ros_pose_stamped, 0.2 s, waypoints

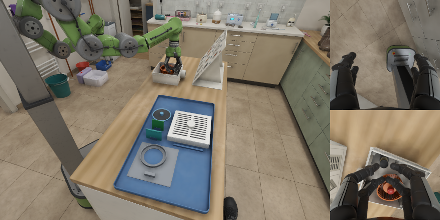R 599 -226 90, -2 1 -100, -84 54 2, 23, tips 19 -19 146, 18 20 146, -18 8 146, -18 -8 146. L 373 268 56, 0 0 -100, 0 -100 0, 126, tips 18 74 147, 18 -74 147, -18 -74 147, -18 74 147. Base. Camera -90 -942 581, 51 58 -64, 76 -65 1
right_pose: {position: {x: 0.5993, y: -0.2261, z: 0.0899}, orientation: {x: 0.479, y: -0.878, z: -0.009, w: 0.008}}
right_gripper: {position: 0.0229}
right_thumb: {thumb_x: 0.0187, thumb_y: -0.0192, thumb_z: 0.1461}
right_index: {index_x: 0.0184, index_y: 0.0197, index_z: 0.1459}
right_middle: {middle_x: -0.0184, middle_y: 0.0076, middle_z: 0.1464}
right_ring: {ring_x: -0.0184, ring_y: -0.0076, ring_z: 0.1464}
left_pose: {position: {x: 0.3729, y: 0.2680, z: 0.0562}, orientation: {x: 1.000, y: 0.000, z: -0.001, w: 0.000}}
left_gripper: {position: 0.1261}
left_thumb: {thumb_x: 0.0184, thumb_y: 0.0740, thumb_z: 0.1466}
left_index: {index_x: 0.0184, index_y: -0.0741, index_z: 0.1465}
left_middle: {middle_x: -0.0184, middle_y: -0.0741, middle_z: 0.1465}
left_ring: {ring_x: -0.0184, ring_y: 0.0741, ring_z: 0.1465}
base: {forward: 0.0000, left: 0.0000, turn_left: 0.000}

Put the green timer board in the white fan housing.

right_pose: {position: {x: 0.5734, y: -0.2473, z: 0.1060}, orientation: {x: 0.421, y: -0.907, z: -0.011, w: 0.009}}
right_gripper: {position: 0.0294}
right_thumb: {thumb_x: 0.0189, thumb_y: -0.0228, thumb_z: 0.1461}
right_index: {index_x: 0.0184, index_y: 0.0231, index_z: 0.1459}
right_middle: {middle_x: -0.0184, middle_y: 0.0198, middle_z: 0.1463}
right_ring: {ring_x: -0.0184, ring_y: -0.0192, ring_z: 0.1464}
left_pose: {position: {x: 0.3728, y: 0.2678, z: 0.0563}, orientation: {x: 1.000, y: 0.000, z: 0.000, w: 0.000}}
base: {forward: 0.0000, left: -0.0001, turn_left: 0.000}
